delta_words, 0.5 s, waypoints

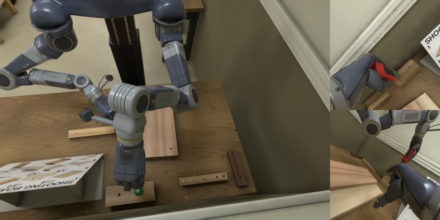R -167 697 303, 47 77 -44, 56 -64 -52, 71, tips 16 -12 123, 15 105 124, 6 43 74, -10 40 66, -21 39 59. L -92 521 73, 0 100 -1, 8 1 100, 35, tips 16 -20 124, 20 -70 125, 4 -71 125, -13 -68 122, -27 -85 110. Base. Camera 819, 2 89 46, 100 -2 0

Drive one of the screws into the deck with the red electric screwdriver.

R right 0 tipaway 1 cw 1 close 1t500500500i500500500m500500500r500500500l500500499 L right 94 down 16 away 72 cw 12 close 14t502455481i500527491m500514495r501506498l500500500 B500500500
